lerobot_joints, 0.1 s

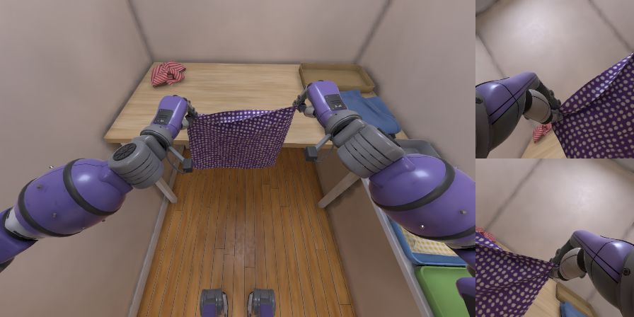R joints 40 51 -29 133 -7 -49 58, 535 -165 1032, 71 13 -69, 68 12 72, 0, tips 13 41 125, 24 49 125, 5 52 126, -10 43 55. L joints 49 52 -48 131 -21 -54 72, 533 132 997, 71 -12 -69, -68 12 -72, 0, tips 16 -37 126, 25 -49 125, 8 -50 127, -10 -43 56. Torso joints 443. Base. Head 0 54. Camera 154 0 1317, 58 0 -81, 0 -100 0
{"right_j1.pos": 40.3, "right_j2.pos": 50.7, "right_j3.pos": -29.1, "right_j4.pos": 133.3, "right_j5.pos": -6.7, "right_j6.pos": -49.5, "right_j7.pos": 57.7, "right_grip.pos": 0, "right_thumb_x.pos": 13.5, "right_thumb_y.pos": 41.3, "right_thumb_z.pos": 125.2, "right_index_x.pos": 24.0, "right_index_y.pos": 48.9, "right_index_z.pos": 125.3, "right_middle_x.pos": 5.2, "right_middle_y.pos": 52.1, "right_middle_z.pos": 126.4, "right_ring_x.pos": -10.0, "right_ring_y.pos": 42.8, "right_ring_z.pos": 55.5, "left_j1.pos": 49.3, "left_j2.pos": 51.5, "left_j3.pos": -48.5, "left_j4.pos": 130.5, "left_j5.pos": -21.4, "left_j6.pos": -53.8, "left_j7.pos": 72.5, "left_grip.pos": 0, "left_thumb_x.pos": 15.6, "left_thumb_y.pos": -37.4, "left_thumb_z.pos": 125.8, "left_index_x.pos": 25.3, "left_index_y.pos": -48.6, "left_index_z.pos": 125.2, "left_middle_x.pos": 8.4, "left_middle_y.pos": -49.8, "left_middle_z.pos": 126.7, "left_ring_x.pos": -10.0, "left_ring_y.pos": -42.7, "left_ring_z.pos": 55.8, "t1.pos": 442.9, "forward.pos": 0.0, "left.pos": 0.0, "turn_left.pos": 0.0, "pan.pos": 0.1, "tilt.pos": 54.5}

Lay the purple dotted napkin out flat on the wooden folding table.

{"right_j1.pos": 37.6, "right_j2.pos": 49.6, "right_j3.pos": -30.9, "right_j4.pos": 131.5, "right_j5.pos": -10.1, "right_j6.pos": -48.1, "right_j7.pos": 58.8, "right_grip.pos": 0, "right_thumb_x.pos": 17.3, "right_thumb_y.pos": 61.9, "right_thumb_z.pos": 117.7, "right_index_x.pos": 20.6, "right_index_y.pos": 38.9, "right_index_z.pos": 121.5, "right_middle_x.pos": 5.1, "right_middle_y.pos": 41.3, "right_middle_z.pos": 120.5, "right_ring_x.pos": -10.0, "right_ring_y.pos": 42.8, "right_ring_z.pos": 55.4, "left_j1.pos": 45.9, "left_j2.pos": 51.0, "left_j3.pos": -49.0, "left_j4.pos": 127.7, "left_j5.pos": -24.4, "left_j6.pos": -51.3, "left_j7.pos": 74.1, "left_grip.pos": 0, "left_thumb_x.pos": 16.8, "left_thumb_y.pos": -57.9, "left_thumb_z.pos": 119.0, "left_index_x.pos": 21.5, "left_index_y.pos": -39.7, "left_index_z.pos": 122.2, "left_middle_x.pos": 5.6, "left_middle_y.pos": -39.9, "left_middle_z.pos": 121.6, "left_ring_x.pos": -9.9, "left_ring_y.pos": -42.0, "left_ring_z.pos": 56.2, "t1.pos": 442.7, "forward.pos": 0.2, "left.pos": 0.0, "turn_left.pos": 0.0, "pan.pos": 0.0, "tilt.pos": 54.5}
